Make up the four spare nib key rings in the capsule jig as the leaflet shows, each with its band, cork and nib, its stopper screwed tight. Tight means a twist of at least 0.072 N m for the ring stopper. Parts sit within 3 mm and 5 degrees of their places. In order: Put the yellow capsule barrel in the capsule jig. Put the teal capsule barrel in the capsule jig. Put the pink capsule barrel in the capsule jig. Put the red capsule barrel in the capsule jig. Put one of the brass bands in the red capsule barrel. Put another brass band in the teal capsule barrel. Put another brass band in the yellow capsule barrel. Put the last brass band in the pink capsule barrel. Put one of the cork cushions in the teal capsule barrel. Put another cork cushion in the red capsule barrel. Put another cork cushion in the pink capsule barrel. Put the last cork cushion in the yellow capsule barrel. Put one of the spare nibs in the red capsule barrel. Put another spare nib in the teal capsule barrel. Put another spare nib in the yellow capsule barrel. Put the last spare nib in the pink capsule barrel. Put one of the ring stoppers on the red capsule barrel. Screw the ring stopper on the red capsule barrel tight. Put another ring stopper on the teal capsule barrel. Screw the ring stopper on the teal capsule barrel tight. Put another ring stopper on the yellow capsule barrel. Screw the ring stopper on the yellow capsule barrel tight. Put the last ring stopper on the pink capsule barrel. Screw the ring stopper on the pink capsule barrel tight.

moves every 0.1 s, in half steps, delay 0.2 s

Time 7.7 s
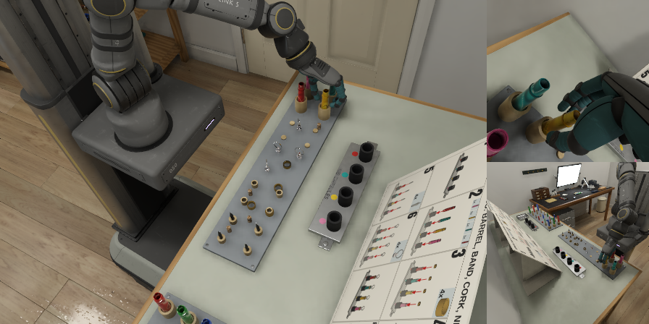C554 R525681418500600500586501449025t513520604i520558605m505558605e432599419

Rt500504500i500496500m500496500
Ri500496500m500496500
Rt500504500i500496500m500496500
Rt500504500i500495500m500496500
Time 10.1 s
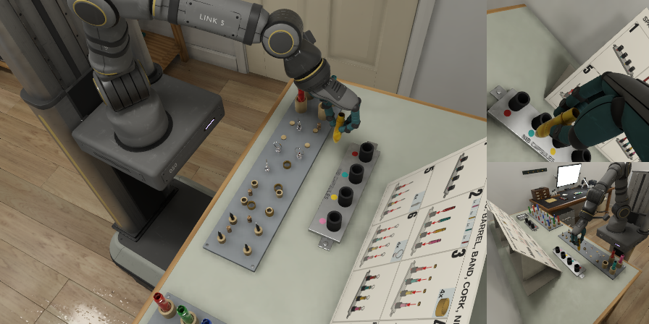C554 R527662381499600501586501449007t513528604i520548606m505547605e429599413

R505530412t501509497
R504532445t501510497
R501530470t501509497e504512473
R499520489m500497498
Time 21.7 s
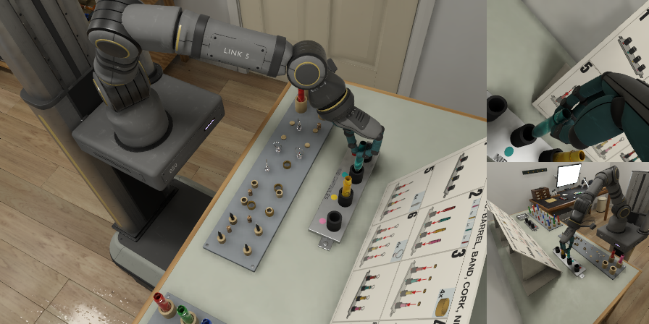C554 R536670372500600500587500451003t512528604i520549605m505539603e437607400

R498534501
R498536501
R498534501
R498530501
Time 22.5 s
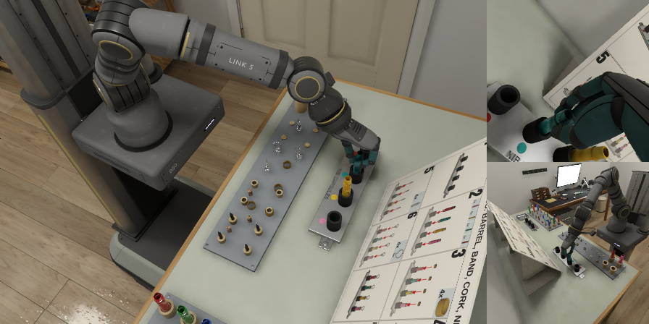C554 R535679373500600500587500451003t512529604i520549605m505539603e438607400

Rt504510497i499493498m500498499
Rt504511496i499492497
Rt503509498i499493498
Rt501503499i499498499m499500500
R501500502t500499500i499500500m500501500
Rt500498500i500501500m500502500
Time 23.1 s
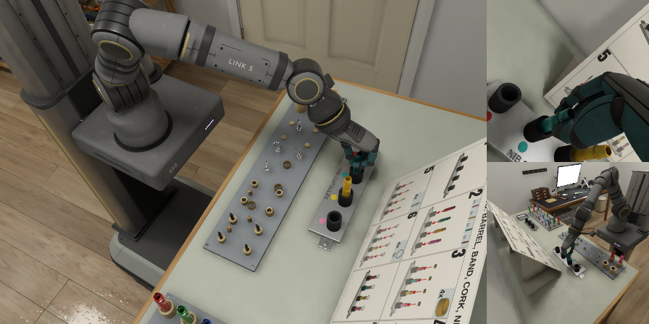C554 R535679373500600500587500451002t511529604i520550605m504537603e438607400

R501498502t501497500i500502500m500503500
R501496502t501497500i500502500m500504501
R499492503t501494500i500506499m501510501
R501480502t501492500i500508500m501518502
R502466504t501495500i500506500m501519501
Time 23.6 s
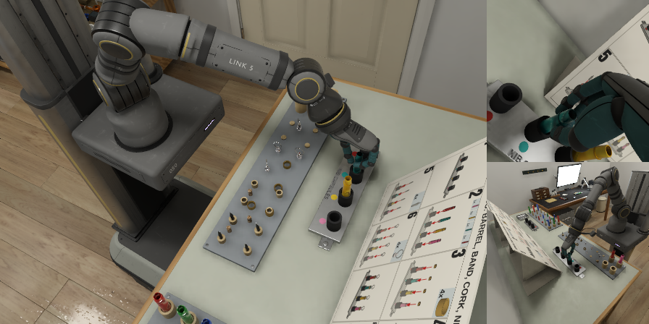C554 R535679373500600500587500451007t511526604i520552605m504539602e438607400

R503444505m501521501
R499432512m500510501
R492428538m500501501
R480436568m500496501
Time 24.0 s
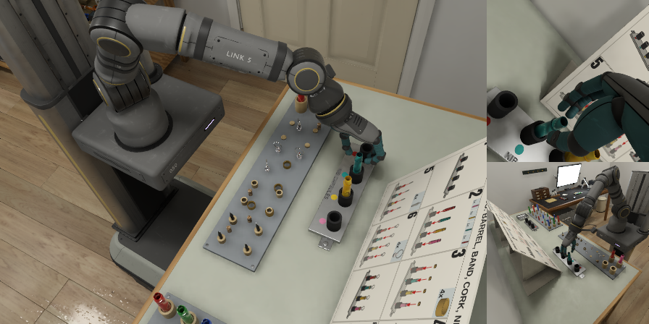C554 R536673374500600500587500451028t512520604i520559605m506562604e437606401

R470446596t500500501m500496501
R465456609
R464468616m500499500
R466480620
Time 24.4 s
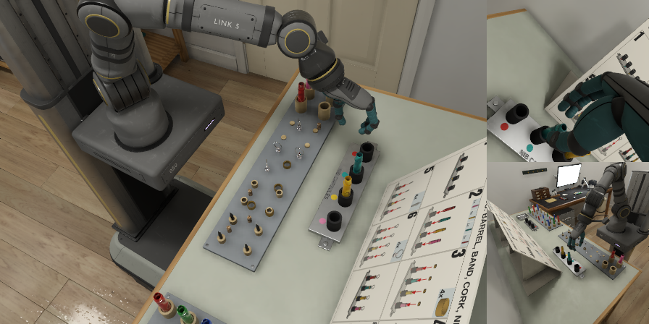C554 R532662386500600500587500451027t512520604i520559605m506560605e433602408

R465492623
R464500625
R462508624
R461514623
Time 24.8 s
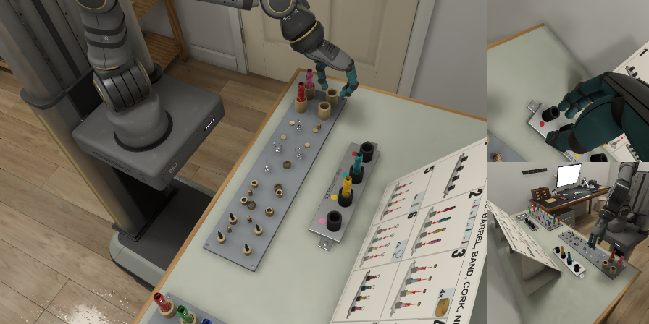C554 R526659407500600500587500451027t512520605i520559605m506559605e426597422

R462522608
R468526592e479500538
R477530565
R487528540
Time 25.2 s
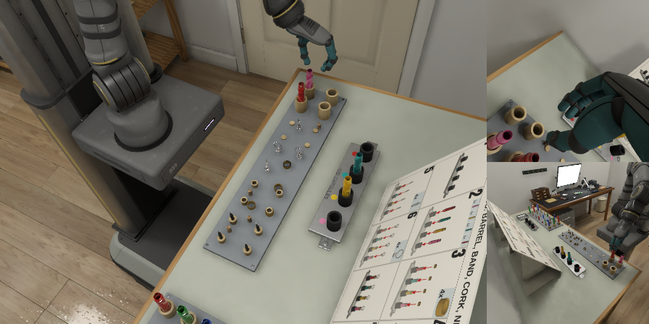C554 R521661426500600500587500451027t512520605i520559605m506559605e420596432

R494520519
hold
R500502500
hold
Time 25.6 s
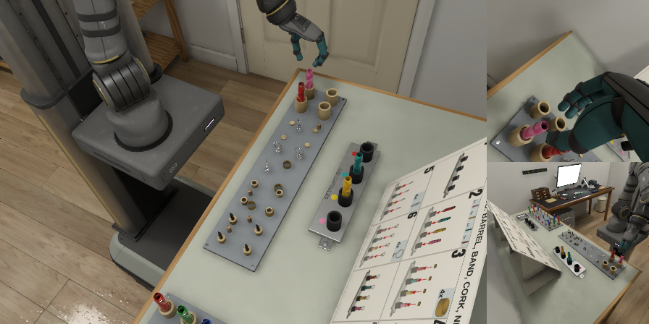C554 R517666436500600500587500451027t512520605i520559605m506559605e419597435

hold
hold
hold
R500500496
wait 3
R504516498
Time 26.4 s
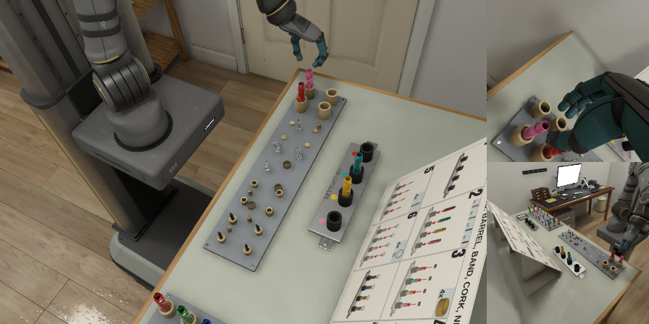C554 R517666436500600500587500451027t512520605i520559605m506559605e419597435

R505534497
R507552496
R505558497
R504554500
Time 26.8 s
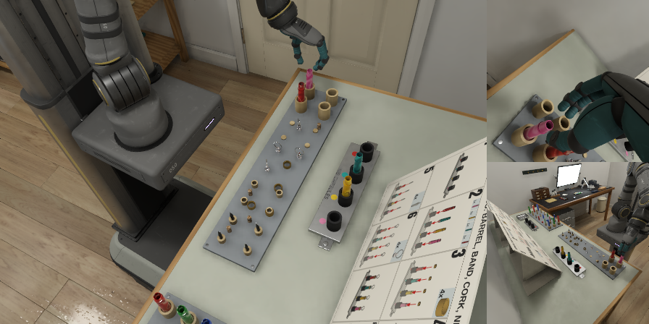C554 R518670435500600500587500451027t512520605i520559605m506559605e421596433

R503546501
R503528501
hold
R499504498
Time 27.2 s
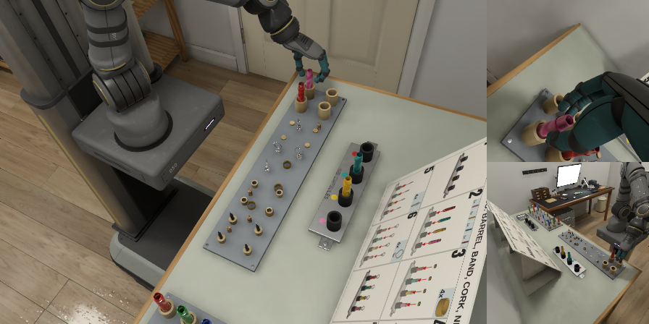C554 R519679436500600500587500451027t512520605i520559605m506559605e427597424

Rt500504500i500498500m500497500
Rt500506500i500496500m500495500
hold
Rt500506500i500496500m500495500
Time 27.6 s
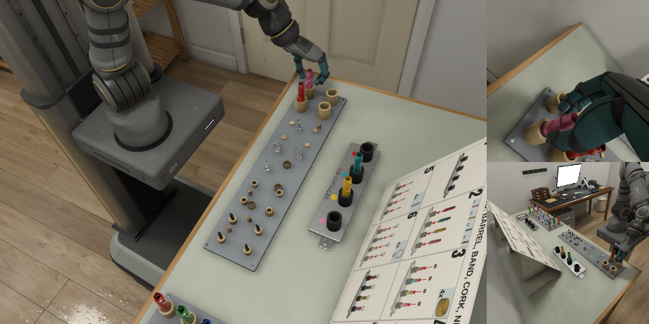C554 R519680436500600500587500451024t513521605i520558605m506558605e429598422

Rt500506500i500496500m500495500
Rt500506500i500496500m500495500
Rt500501499i500495500m500495500
Rt500500499i500495500m500495500
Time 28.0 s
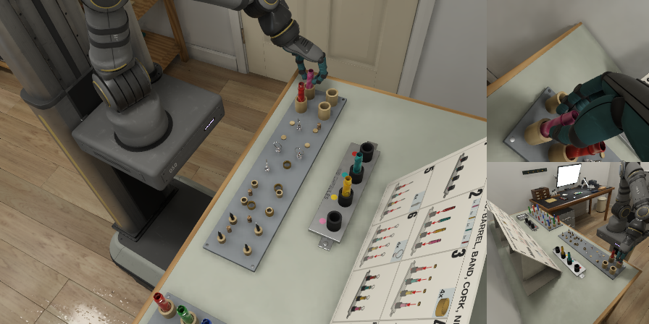C554 R519680436500600500587500451013t513527605i520553605m506552605e428598422

R501496497i500495500m499500500
R501486497i500495500
R501474497
R501460497t501507499i500498499m500495499
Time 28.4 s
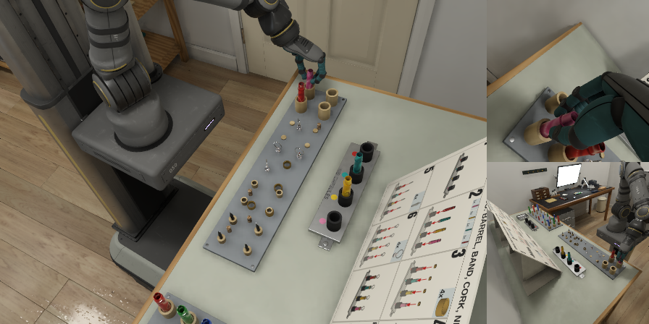C554 R519680436500600500587500451010t513526605i520548606m505549606e428598423

R499448498t501512497i499497498m500493498
R501436497t501508498i499499499m500495499
R501430493t501509498i499497499m500495498
R504424464t501509497i499496498m500494497
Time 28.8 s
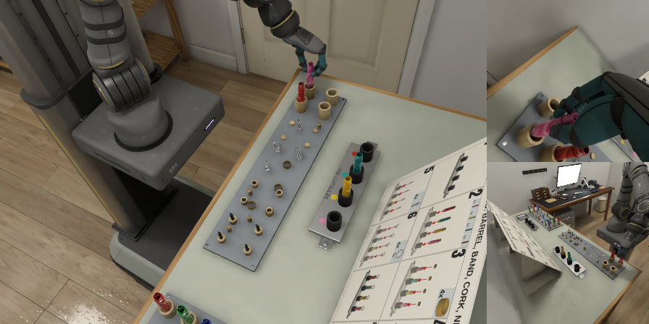C554 R519673435500600500587500451007t513528605i520547605m505549606e425597426

R504424428t500510497i499495498
R504436393
R503454373t500512496m500493497
R502474365500502500500t500514495i499495498
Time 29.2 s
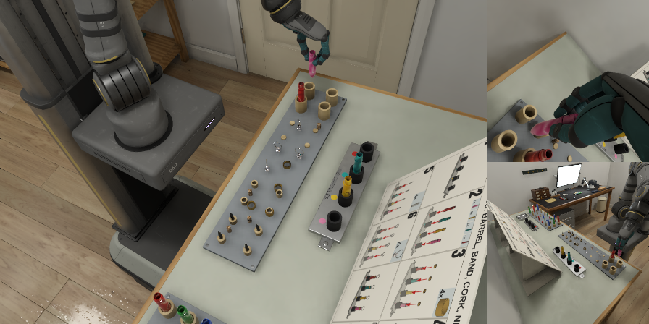C554 R519660429500600500587500451007t513528605i519547605m505548606e419597435

R500488361t500515495i499494498m499492496
R502498360t500514495
R506504360
R509508361
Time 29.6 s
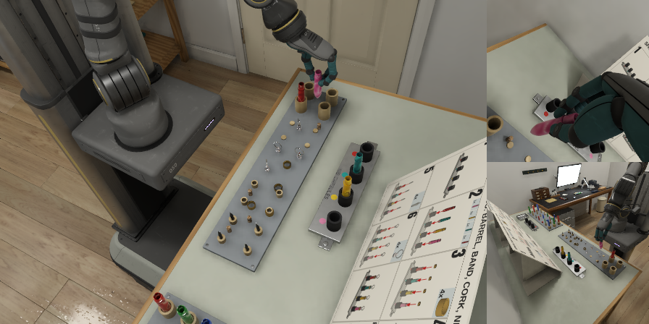C554 R520655406500600500587500450006t513529604i520547605m505549606e419596432

R509510366
R508514364
R505518363
R505526363
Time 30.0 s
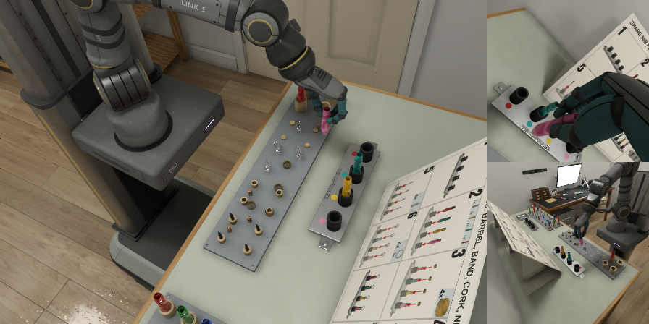C554 R521657382500600500587501450006t513529604i520546605m504548605e424597422

R503534367
R497542378e517534418
R495544395
R495542427
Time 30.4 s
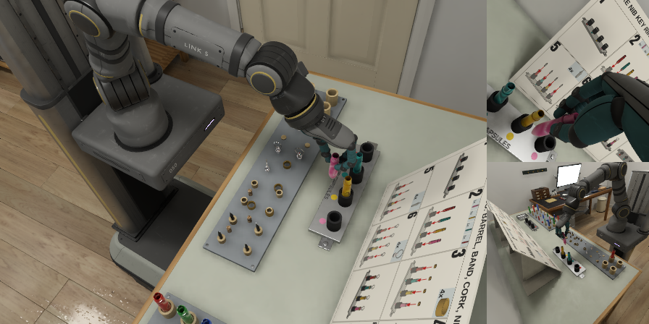C554 R521661359499600501587501450006t513529604i520546605m504548605e429601408

R497534459t499509497i499497499m501494497
R501522484t498509497
hold
hold
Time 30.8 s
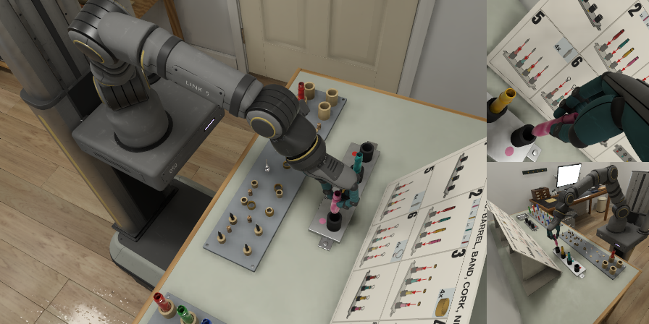C554 R521668347500600500587500450006t513529604i520547605m505549606e431606397

Ri500497499
hold
hold
Rt501510497m499492497
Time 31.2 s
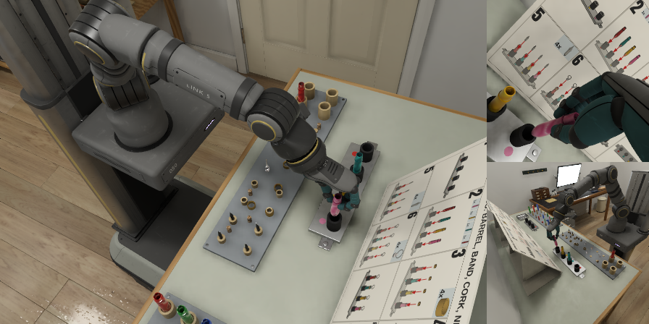C554 R521669346500600500587500450007t512529604i520547605m506549606e431606397

R498500501
hold
Rt501511496i499496498m499492496
R500498500
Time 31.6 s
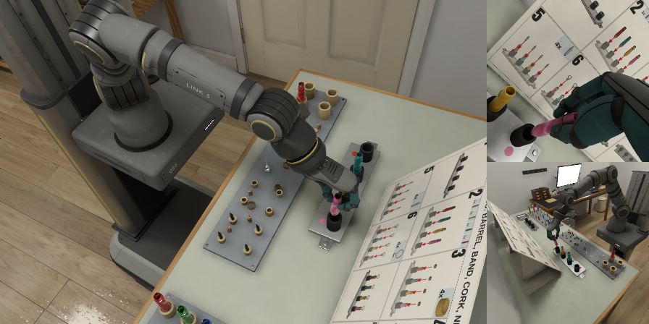C554 R521669346500600500587500450007t512529604i520547605m505549606e431606397

Rt500512496m500492496
hold
hold
R500510500t500513496m500492496
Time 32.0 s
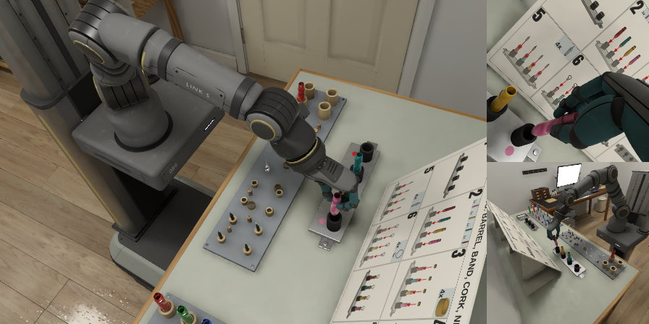C554 R521669346500600500587500450006t513529604i520546604m505548605e431606397

R500520500
R501532502i499496499m499491496
R504536503t501514495
R503538505
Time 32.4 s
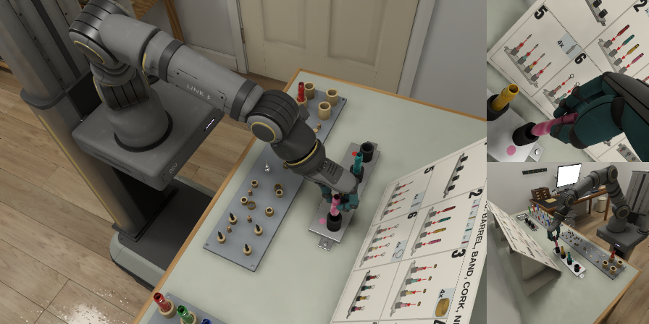C554 R521671347500600500587500450007t513529604i520546604m506549605e431606397

R502536504
R499530503
R500524500
hold
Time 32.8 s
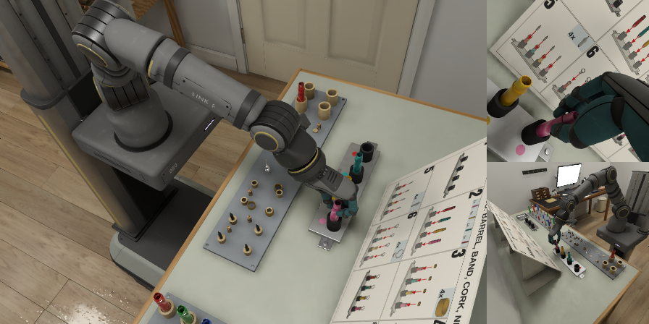C554 R521678347500600500587500450006t513529604i520547605m505549606e432607396

hold
hold
R497506499
hold
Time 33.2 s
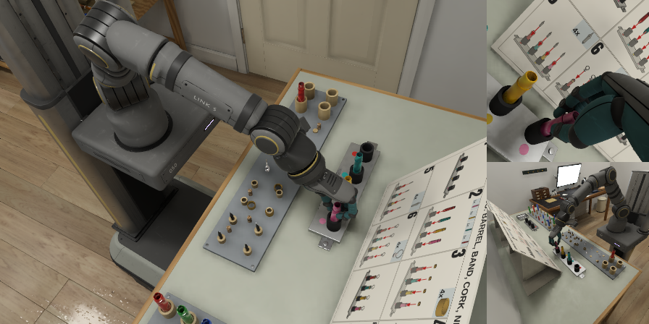C554 R521679347500600500587500450006t513529604i520547605m505548605e433607396

R497508499
R499508498
hold
hold
Rt500507498i499497499m500495498
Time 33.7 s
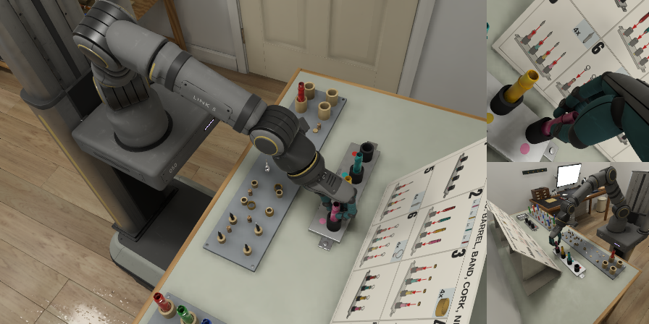C554 R521680347500600500587499450006t513529604i520547605m505548605e432607396

R501504497t500501500i500501500m500500501
Rt500499500m500501500
R499502498t500499500i500502500m500502500
Rt500498500i500502500m500503500
R500496500t500498500i500503500m500503500
R502482499t500492500i500511500m500509500
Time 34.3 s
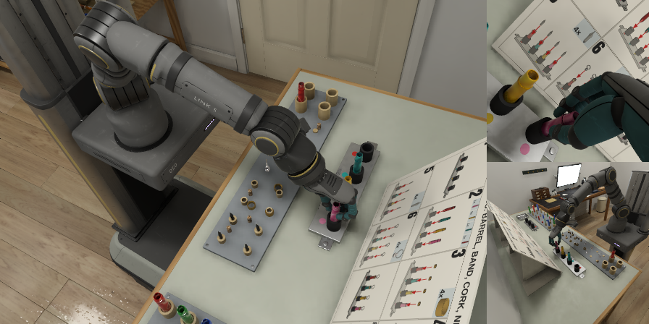C554 R521680347500600500587500450010t513526605i520548605m505549605e433608395

R502464499i500509500
R500444500t499496500
R497434508
R494432537m501501500
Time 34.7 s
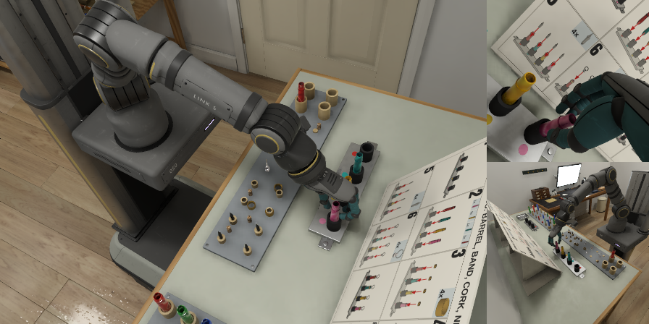C554 R521678347500600500587500450023t513521605i520556605m505556605e432607396

R492440569
R490450601
R488462620
R488470631
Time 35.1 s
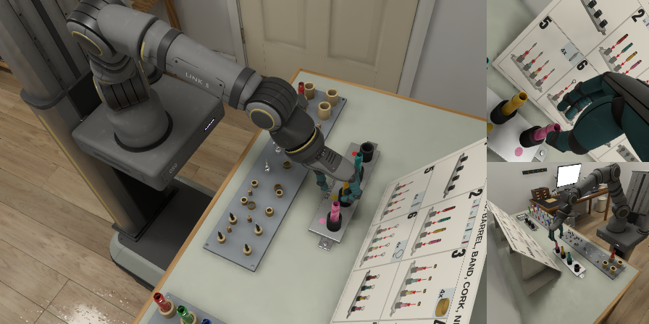C554 R520667353500600500587500450027t513520605i520558605m505559605e430603402

R488478636
R485482635
R485486635
R483490631
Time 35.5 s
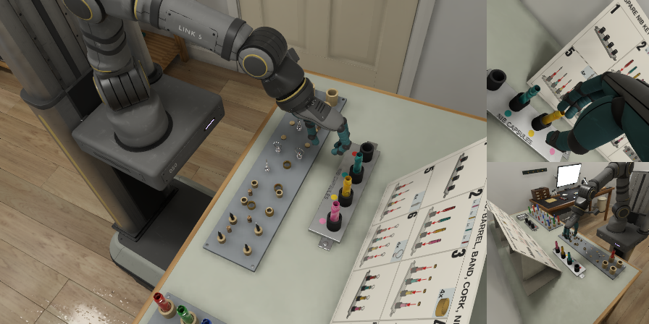C554 R519661374500600500586499450027t513520605i520558605m506559605e425598418

R483496631
R482506630e466506575
R481514628e468508570
R482522621e472510561
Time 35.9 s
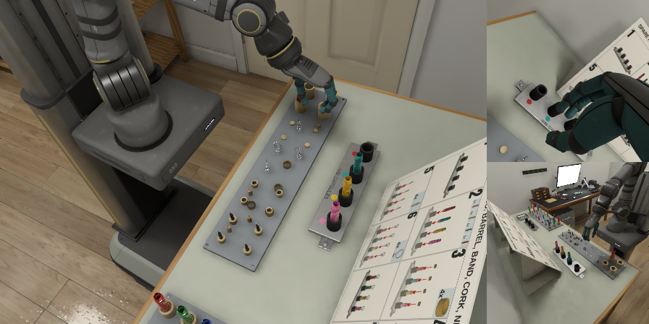C554 R516659398500600500586500450027t513520605i520558605m506559605e419596433

R486528606e479510547
R489532577
R494530546
R496522520
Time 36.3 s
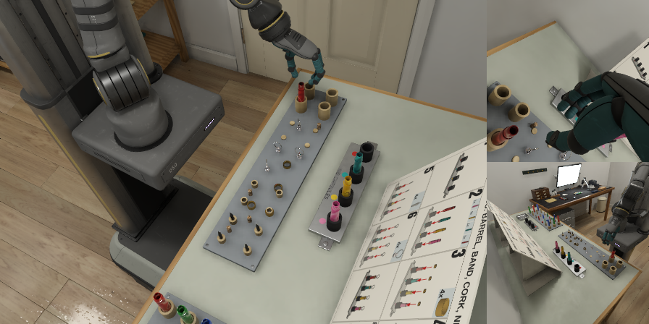C554 R513662420500600500587500450027t513520605i520558605m506559605e413598444

R499510507
hold
hold
hold
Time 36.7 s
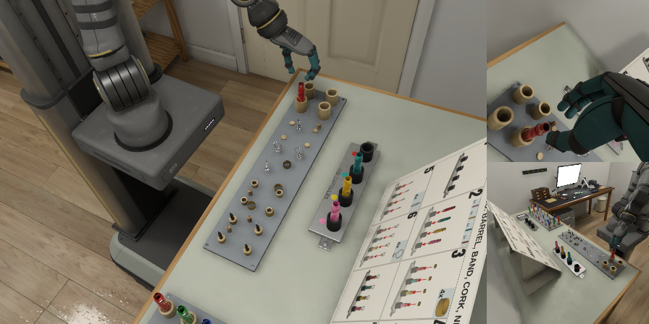C554 R512666426500600500587500450027t513520605i520558605m506559605e413599447

hold
hold
R500500496
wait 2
R501500497
hold
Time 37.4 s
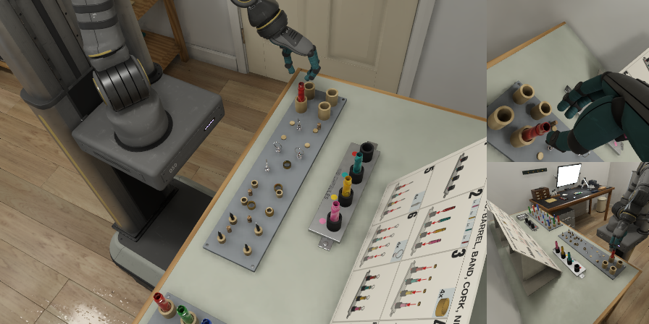C554 R512666426500600500587500450027t513520605i520558605m506559605e413599446

hold
R503516496
R504532496
R504552496
R504556496
R501556497
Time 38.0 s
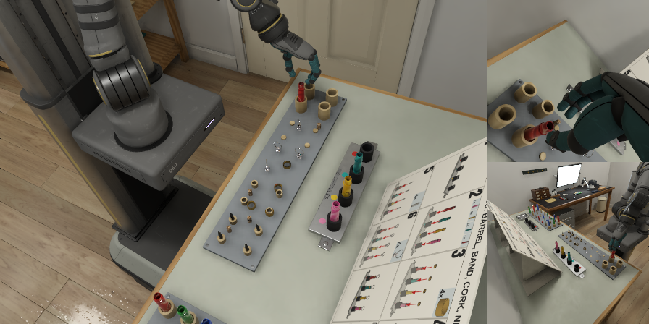C554 R513670426500600500587500450027t513520605i520558605m506559605e414599446

R501546497
R499528498
R501512497
hold
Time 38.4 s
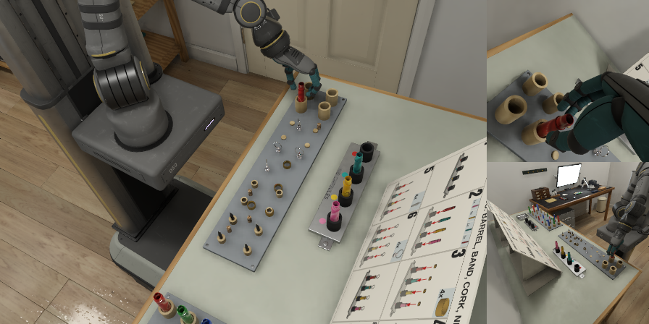C554 R513679426500600500587500450027t513520605i520558605m506559605e418598445

Rt500504500i500498500m500497500
Rt500506500i500496500m500494500
Rt500506500
Rt500505500i500496501m500494500
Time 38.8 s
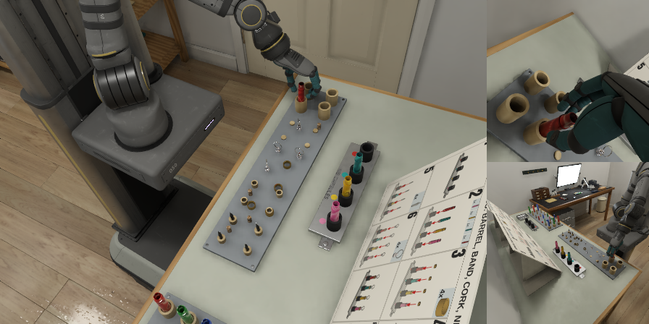C554 R513680425500600500587500450024t513521605i520558605m506558606e419598445

Rt500505500i500496501m500494500
Rt500505500i500495500m500494500
Rt500500499i500493500m500494500
Ri500493499m500494499
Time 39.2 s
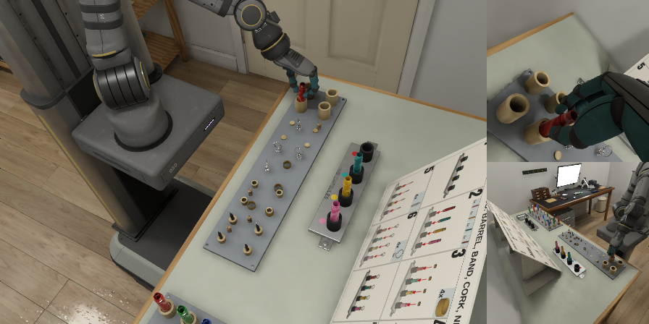C554 R513680425500600500587500450012t513527605i520553606m506550606e419598445

Ri500493499m500499499
R500490500t500503499i499497499m499498499
R500478500t501510498i499498499m499497499
R500460500t502516496i498497499m499494498
